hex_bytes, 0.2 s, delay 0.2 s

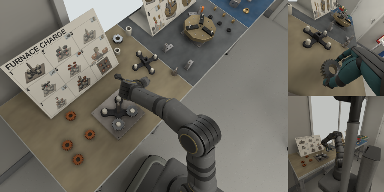R 66 844 423, -13 97 19, 82 0 58, 34, tips 13 7 105, 12 70 105, 5 37 55. Base. Camera 912, 9 91 40, 99 -10 0

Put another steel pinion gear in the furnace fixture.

89C6287BC86D7F6657C1B80080080080080080080080D7F9800800800
